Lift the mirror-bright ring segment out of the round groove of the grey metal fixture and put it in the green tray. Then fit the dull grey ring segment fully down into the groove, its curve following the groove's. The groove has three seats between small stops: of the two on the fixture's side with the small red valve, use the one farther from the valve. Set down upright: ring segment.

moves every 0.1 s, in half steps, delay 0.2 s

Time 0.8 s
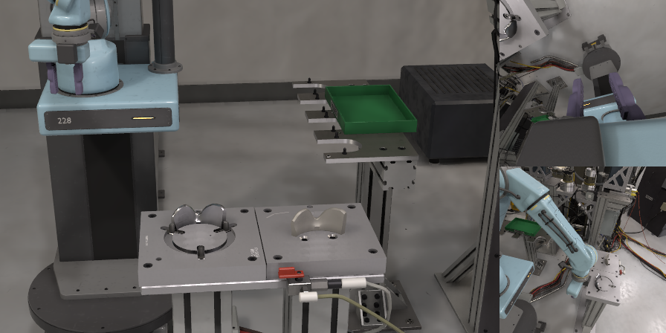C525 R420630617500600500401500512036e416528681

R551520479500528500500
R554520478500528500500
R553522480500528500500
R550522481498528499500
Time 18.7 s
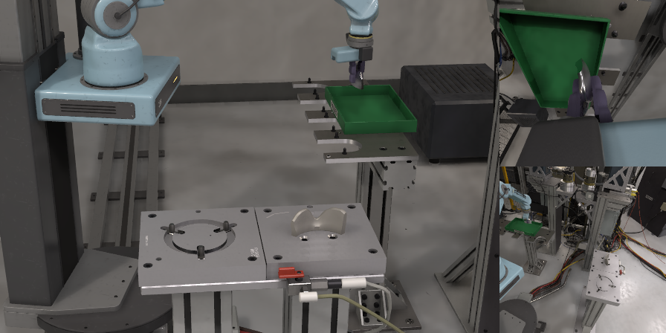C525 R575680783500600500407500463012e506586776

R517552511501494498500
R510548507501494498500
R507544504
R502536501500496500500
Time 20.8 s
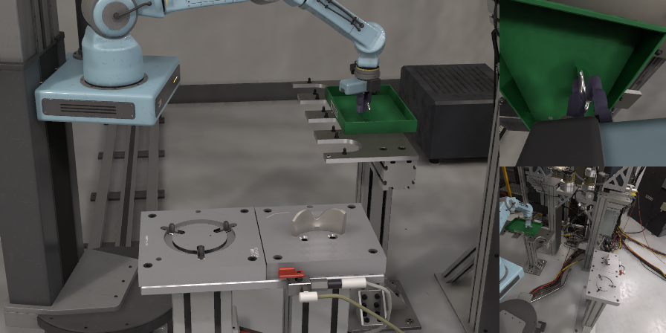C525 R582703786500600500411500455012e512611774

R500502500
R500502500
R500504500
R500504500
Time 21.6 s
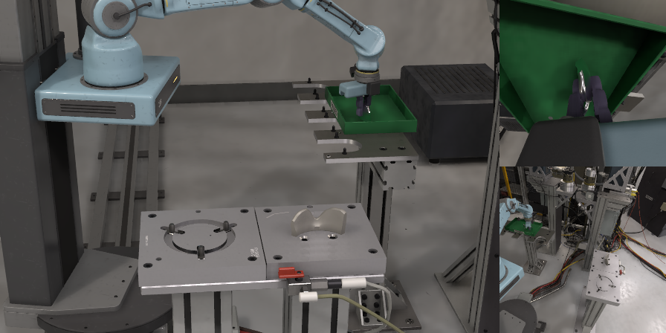C525 R582705786500600500411500455012e512613774

R500504500
R500504500
R500504500
R499504502
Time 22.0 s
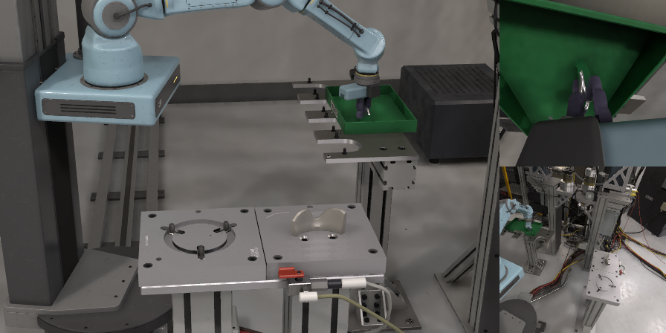C525 R582707786500600500411500455012e512615774

R500498500
hold
hold
hold
hold
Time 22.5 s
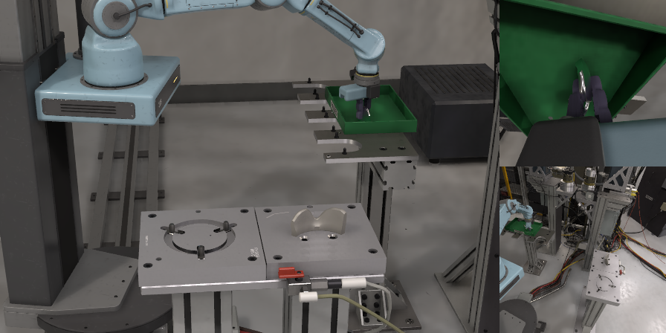C525 R582707786500600500411500455012e512615774

hold
hold
hold
R498500499
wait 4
R500502500498500499524
hold
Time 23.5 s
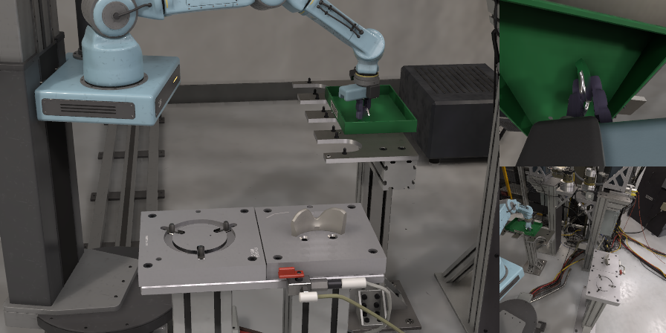C525 R582707786500600500411500455012e512615774

hold
hold
hold
hold
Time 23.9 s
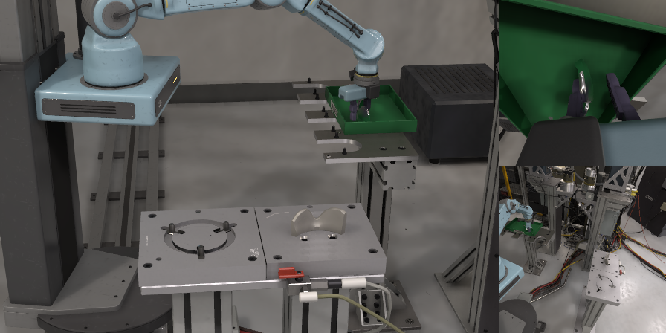C525 R582708786501600500411500455036e512615774

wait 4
R502496501
R502492501
R504486502500502500500
R504480502502504501500
R502474501502506501500
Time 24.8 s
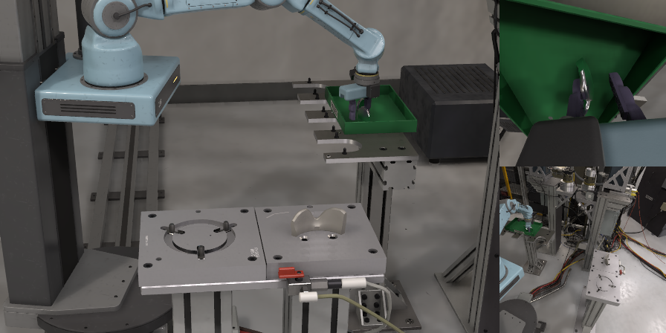C525 R582707786501600500411500455036e512615774

R500466500500506500500
R499458502500506500500
R498456499500508500500
R499452497500510500500
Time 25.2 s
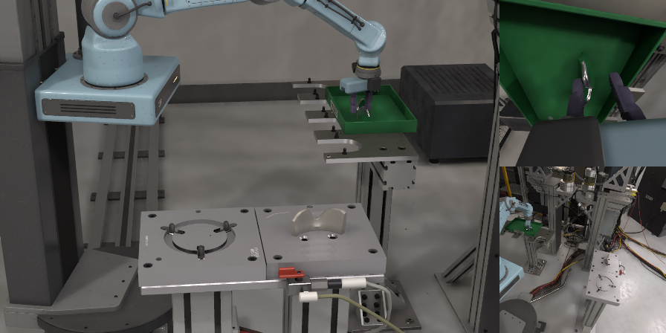C525 R583701787500600500409500458036e512611775

R499450497499510502500
R497448492500508500500
R495448488500510500500
R490448484500510500500
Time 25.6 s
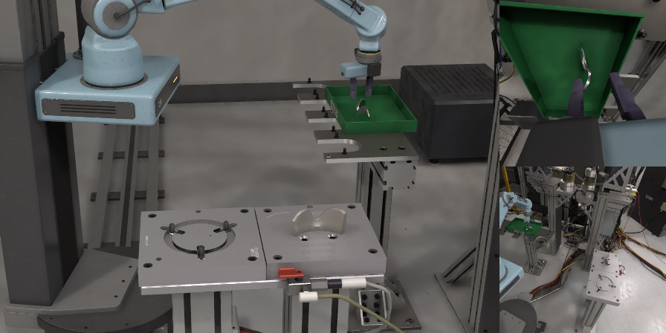C525 R582690786500600500407500464036e510602775

R490450479500510500500
R488450476500510500500
R486456475499508502500
R485460472499508502500
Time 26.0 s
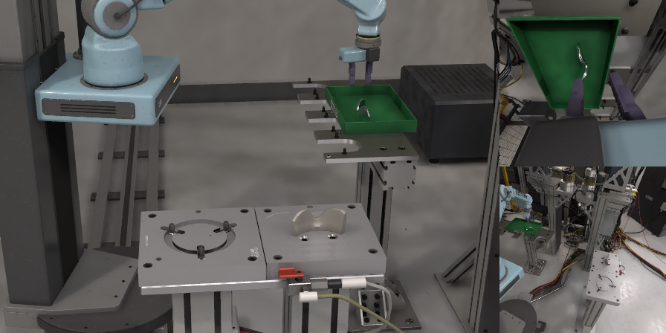C525 R581679783501600500404501472036e508591775

R485462472500508500500
R488466476500508500500
R489470477500506500500
R492474480500504500500
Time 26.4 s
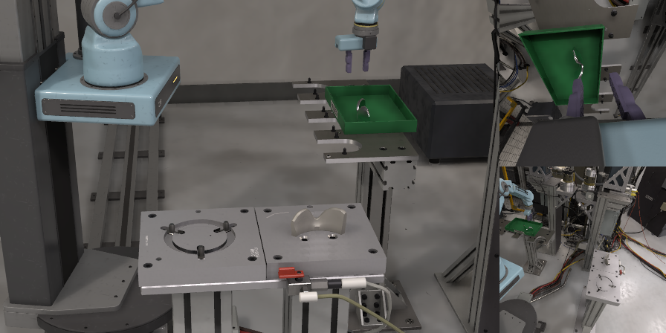C525 R578670778500600500403500477036e505581773

R492480485500504500500
R494488490
R498492495499502502500
hold
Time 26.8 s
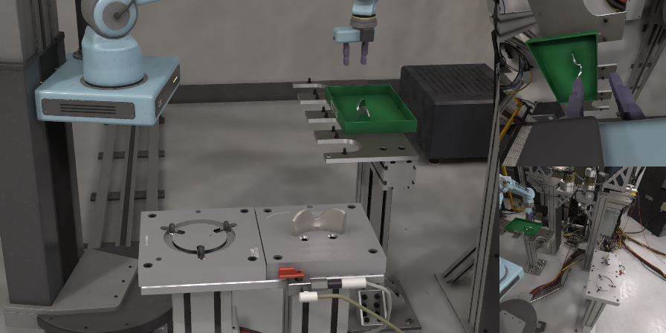C525 R575664773501600500402501481036e503575771

hold
hold
hold
B500500497
B500500490
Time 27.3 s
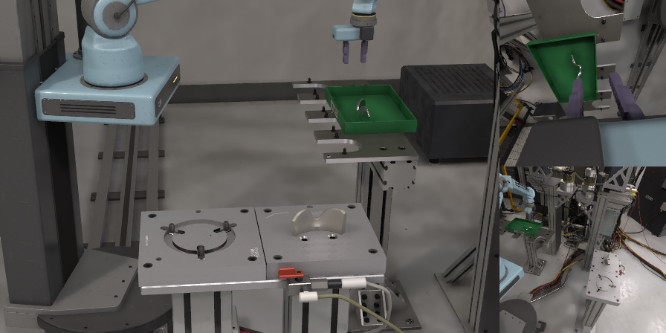C525 R575663772500600500402500483036e502574771

B500500479
B500500468
B500500458
B500500448
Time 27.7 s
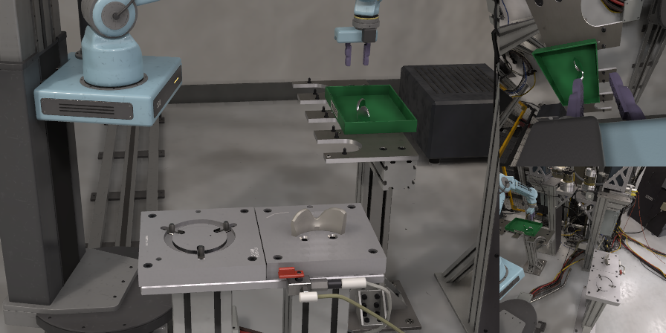C525 R576663764500600500401500487036e503574768

B500500441
B500500434
B500500428
B500500425
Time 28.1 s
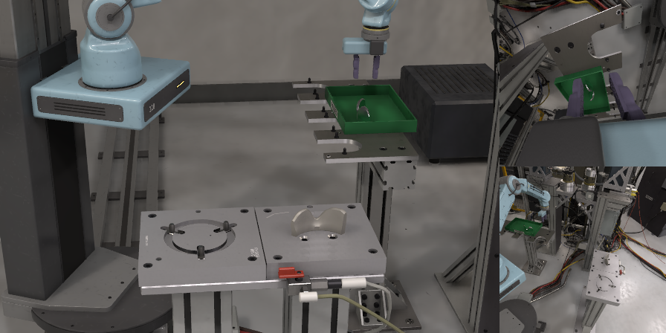C525 R578663740500600500400500501036e507574752

R498500499 B500500423
B500500423
B500500424
B500500427
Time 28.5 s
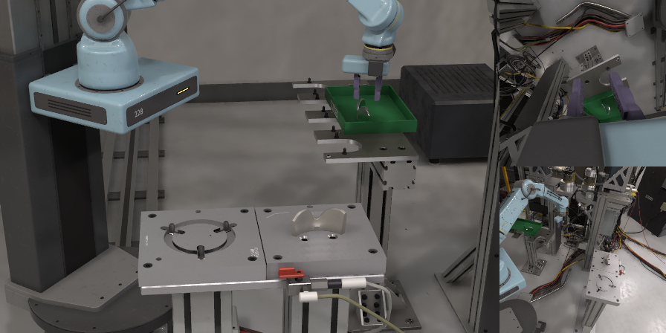C525 R572663694500600500404500527036e507574728

B500500431
B500500437
B500500443
B500500452
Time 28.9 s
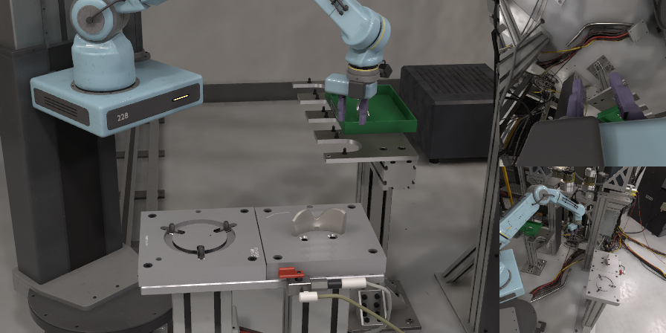C525 R558663658500600500412500547036e502574705

B500500461
B500500472
B500500482
B501499492
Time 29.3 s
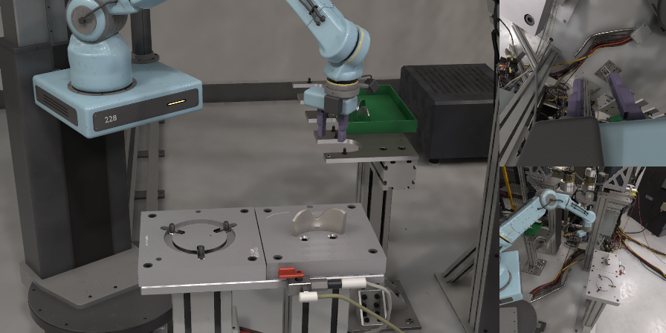C525 R546663638500600500419500559036e495574690

B508495499
B519489501
B526485500
B523487500
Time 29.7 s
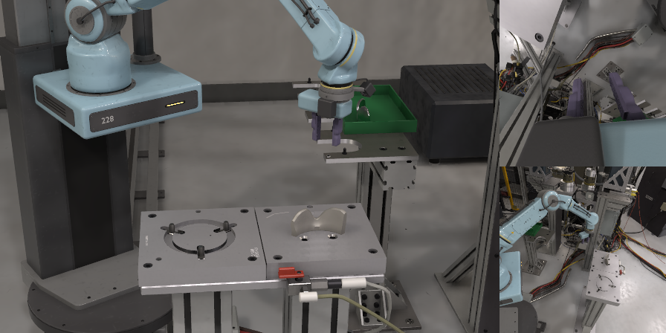C525 R543662633500600500421500561036e494574686

B512494500
hold
hold
hold
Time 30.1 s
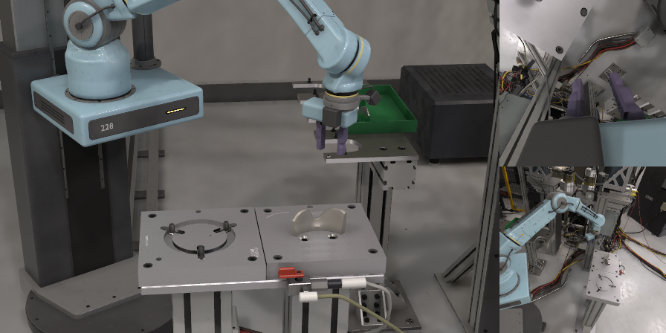C525 R545663623500600500421500561036e495574675

hold
hold
R498500495500502500500
R495500488
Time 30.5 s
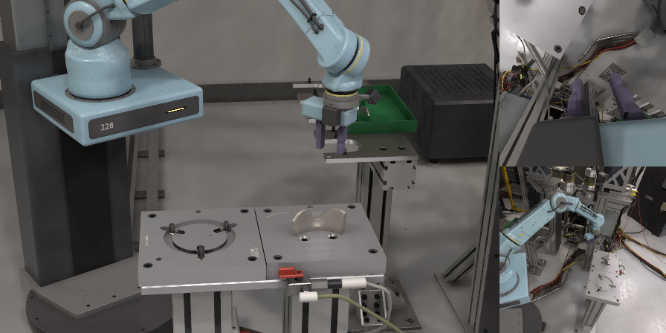C525 R544663623500600500421500561036e495574676

R490500479500506500500
R486500470500508500500
R482502461500510500500
R480500456500512500500
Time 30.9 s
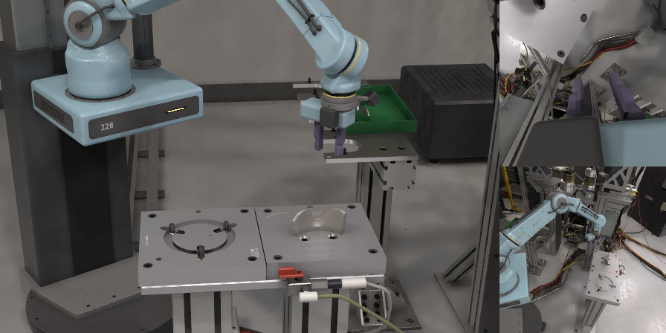C525 R543663621500600500422500563036e494575675

R476502450500516500500
R473504443500516500500
R472506441500516500500
R472510441500518500500
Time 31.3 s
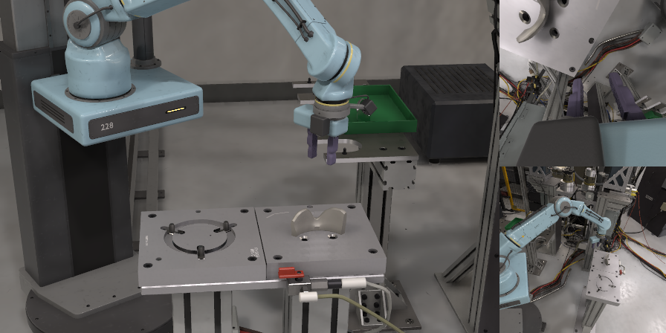C525 R538663610500600500430500571036e493577669

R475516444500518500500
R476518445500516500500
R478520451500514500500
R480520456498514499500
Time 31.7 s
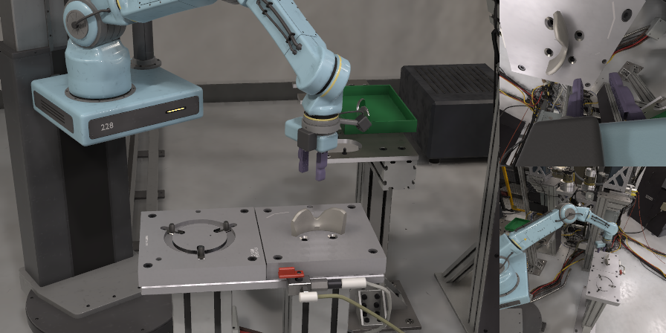C525 R533665598500600500438499579036e490583660

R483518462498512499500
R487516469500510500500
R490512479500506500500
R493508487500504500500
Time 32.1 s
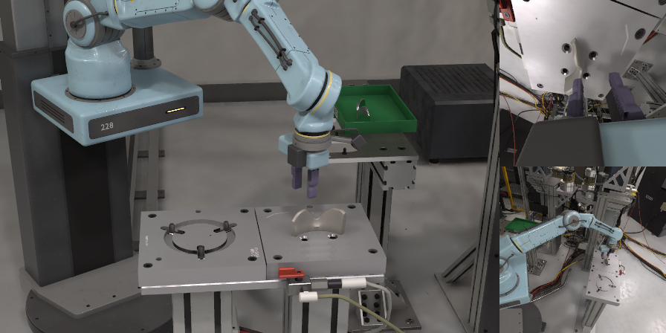C525 R528670588500600500448500585036e488590653

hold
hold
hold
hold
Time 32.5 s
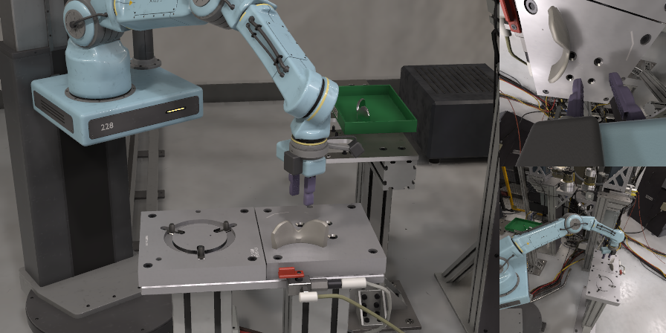C525 R527671585500600500450499587036e486593651

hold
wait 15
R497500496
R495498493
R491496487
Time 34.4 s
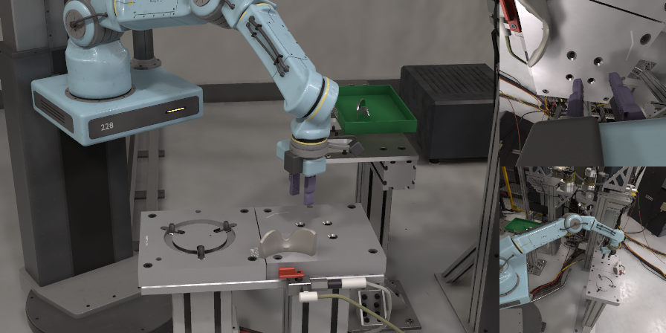C525 R527671585500600500450500586036e487593651

R487492482
R481492477
R479492471
R478494468
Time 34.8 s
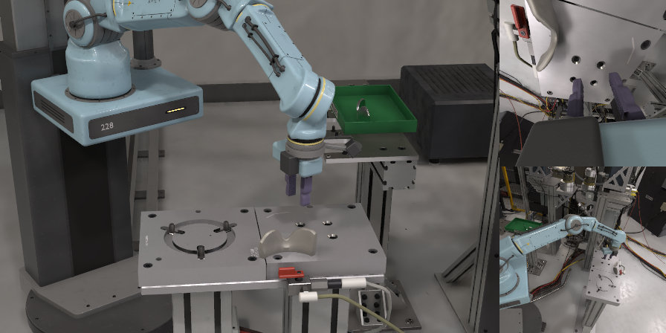C525 R525670583500600500450499586036e485593649

R474496467
R474500467
R475504465
R478508468500498500500
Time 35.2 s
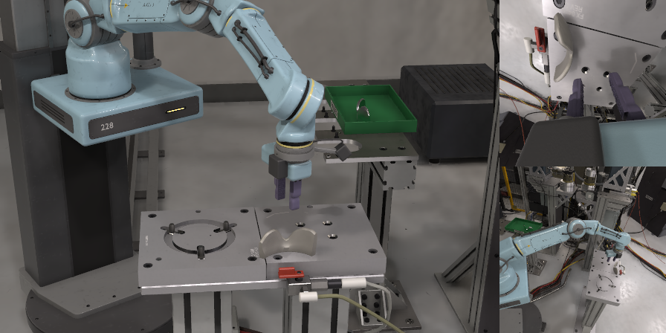C525 R519669575500600500450499586036e481595644

R479512471
R483510476
R483510480
R489506486
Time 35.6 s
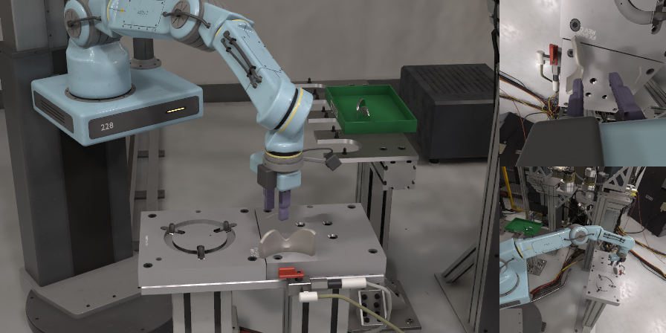C525 R514671568500600501449499586036e477601639

R494504490
hold
hold
hold
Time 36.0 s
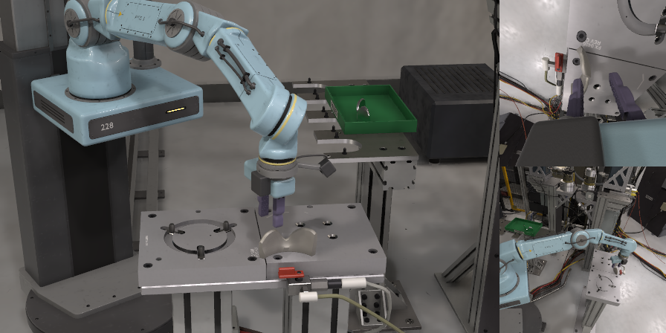C525 R512672566500600501449499586036e474605636

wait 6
R500502500
R500506500
R500510500
R500512500
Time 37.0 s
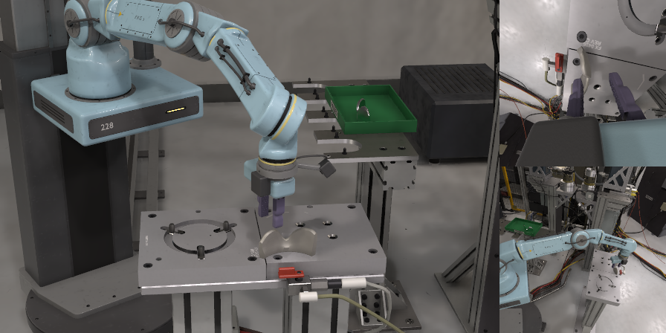C525 R512672565500600500449499586036e474605636

R500512500
R499512502
R499512502
R500510500
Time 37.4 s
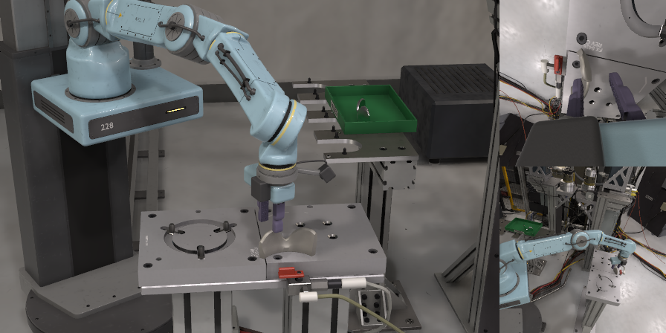C525 R512675565500600500449499586036e474606636

R501512498
R500512500
R500512500
R500510500
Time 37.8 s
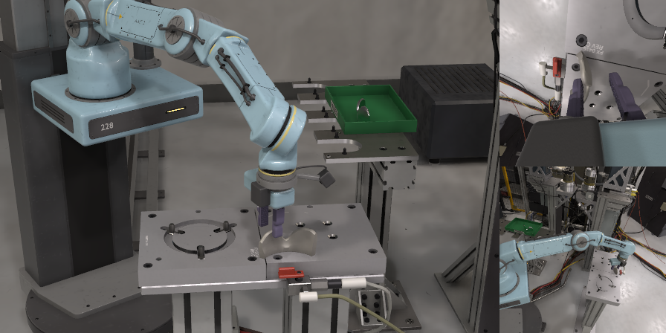C525 R512677565500600501449499586036e474608636

R500510500
R499510502
R499512502
R500512500
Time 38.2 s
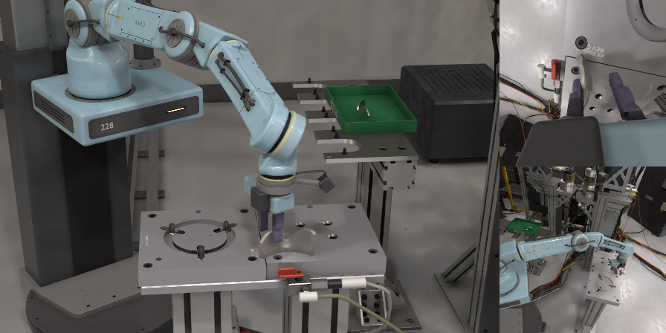C525 R512680566500600500449499586036e474609635

R500512500
R500512500
R499510502
R499508502
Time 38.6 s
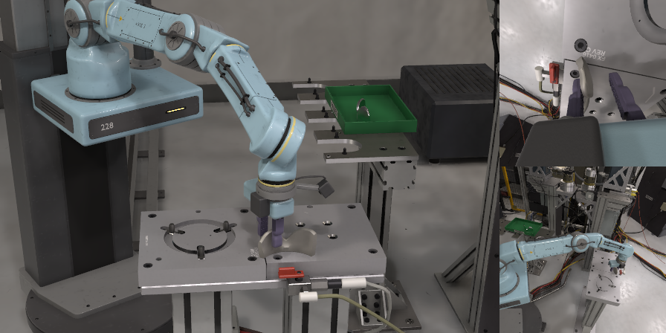C525 R512682566500600500449499586036e475610635

R500506500
hold
hold
hold
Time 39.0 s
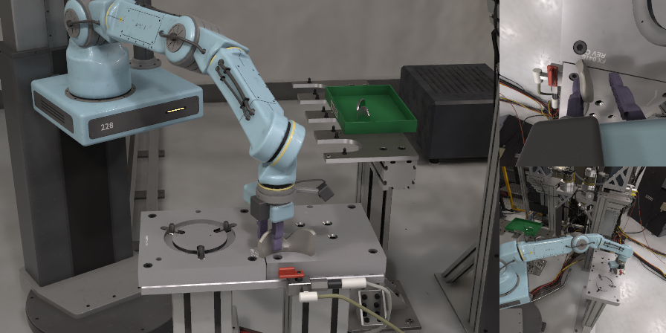C525 R511684566500600500449499586036e475611635

hold
R500500500500500500464
hold
hold
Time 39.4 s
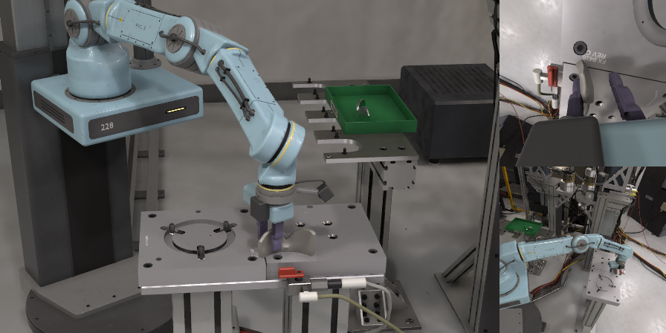C525 R511684566500600500449499586036e475612635

hold
hold
hold
hold
